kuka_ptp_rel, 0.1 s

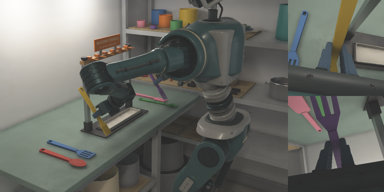R joints 63 78 -99 130 5 -49 -91, 444 -298 137, 77 4 -63, -3 100 2, 16. L joints 81 66 -122 135 0 -62 -77, 424 236 134, 77 -5 -64, -4 -100 3, 17. Torso joints 437. Base. Camera -462 1265 694, 50 -80 -33, -84 -54 0

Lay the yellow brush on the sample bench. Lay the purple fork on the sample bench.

R: PTP_REL {A1 1.82, A2 0.00, A3 -0.26, A4 -2.92, A5 8.64, A6 1.12, A7 -6.61}
R: GRIP(0.4)
L: PTP_REL {A1 2.52, A2 -0.31, A3 -0.29, A4 -2.95, A5 8.30, A6 2.75, A7 -4.75}
L: GRIP(0.4)
